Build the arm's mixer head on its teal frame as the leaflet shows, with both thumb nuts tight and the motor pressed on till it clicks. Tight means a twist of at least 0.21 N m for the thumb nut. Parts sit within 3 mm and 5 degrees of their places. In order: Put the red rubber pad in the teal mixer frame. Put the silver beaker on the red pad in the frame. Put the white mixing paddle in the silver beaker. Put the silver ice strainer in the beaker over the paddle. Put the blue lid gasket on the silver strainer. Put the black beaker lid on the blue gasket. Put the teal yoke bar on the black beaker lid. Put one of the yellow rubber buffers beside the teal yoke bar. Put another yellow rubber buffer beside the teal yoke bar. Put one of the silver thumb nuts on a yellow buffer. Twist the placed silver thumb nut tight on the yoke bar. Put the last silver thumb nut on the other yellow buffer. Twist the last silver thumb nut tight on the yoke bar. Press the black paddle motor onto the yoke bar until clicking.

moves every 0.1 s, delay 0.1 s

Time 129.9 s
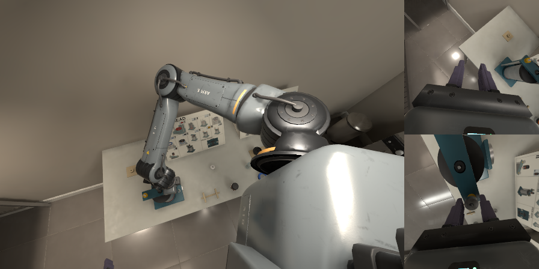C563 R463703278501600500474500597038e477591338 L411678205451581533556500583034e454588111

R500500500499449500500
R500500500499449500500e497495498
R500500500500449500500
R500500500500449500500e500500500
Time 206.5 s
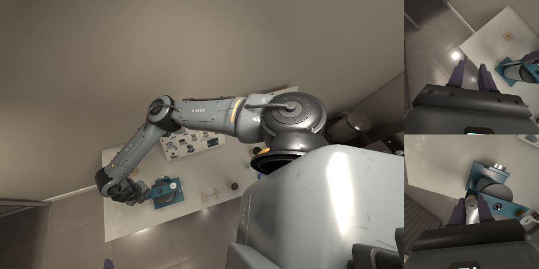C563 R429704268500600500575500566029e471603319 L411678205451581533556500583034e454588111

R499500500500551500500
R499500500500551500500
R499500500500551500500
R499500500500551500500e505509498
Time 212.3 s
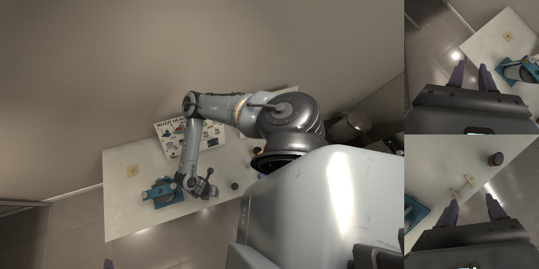C563 R513724274529596498593471479064e494618337 L411678205451581533556500583034e454588111

R538518511503517496500
R535517510503517496500
R530515509504517496500
R525511507505517496500
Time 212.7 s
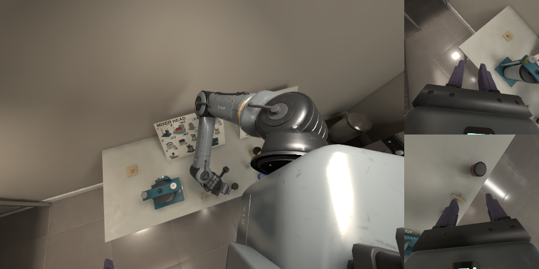C563 R529732279534594495582467454064e505622342 L411678205451581533556500583034e454588111

R520509505505516496500
R516507504506516496500
R514505504507516495500
R512505504507516495500e506504499
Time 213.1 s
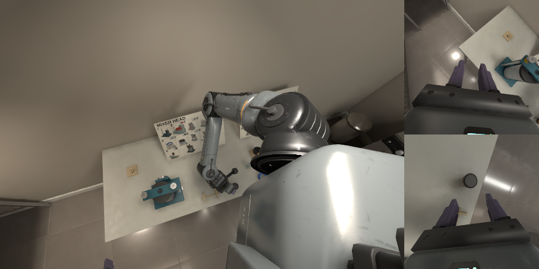C563 R538736281539592494565468432064e512624344 L411678205451581533556500583034e454588111

R511504503507516495500e505503499
R510503502507516495500e506504499
R508502502507515495500
R507502502507515495500
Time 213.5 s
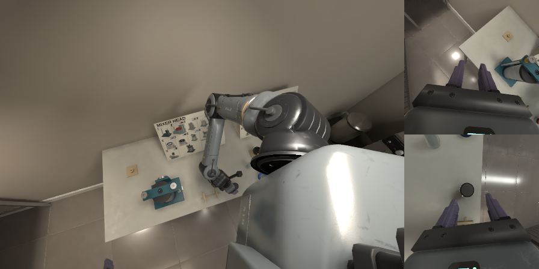C563 R543738282545589494544472415064e515626343 L411678205451581533556500583034e454588111

R507502502508516495500
R507502502508516495500
R507502502507515494500
R507502501507515495500
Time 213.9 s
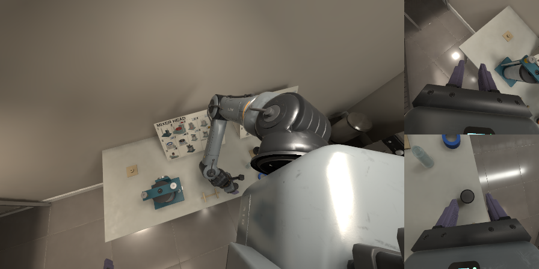C563 R546739283550586493520480404064e518628343 L411678205451581533556500583034e454588111

R507502501508515495500
R507502502508516495500
R506502501507516495500
R507502501507515495500
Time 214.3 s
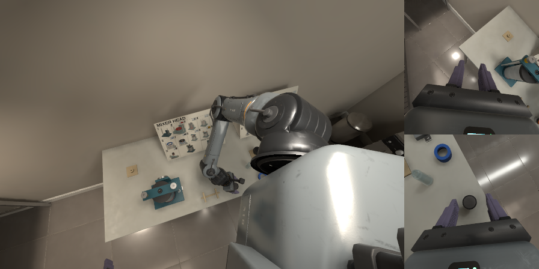C563 R549740284554583490494491401064e521629342 L411678205451581533556500583034e454588111

R506502501507514495500e503501499
R505501501504509497500
R501501501501503499500
hold
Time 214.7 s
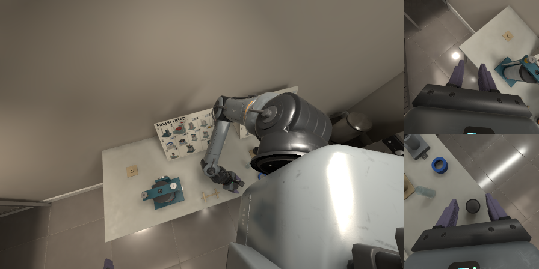C563 R551740284557581487478500403064e523630342 L411678205451581533556500583034e454589111

hold
hold
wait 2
R500512500
R500524501500499500500
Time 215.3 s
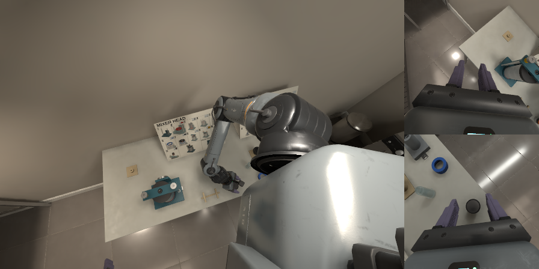C563 R551741284557581487478500403064e523630342 L411678205451581533556500583034e454589111

R500525500
R500521500
R500519501
R499516500
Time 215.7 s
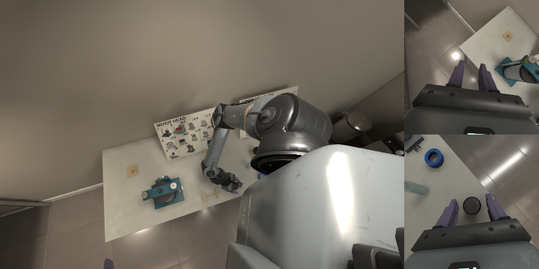C563 R551751284558581487479500402064e523635336 L411678205451581533556500583034e454589112

R499510500
R500503500
hold
R500500500500500500460
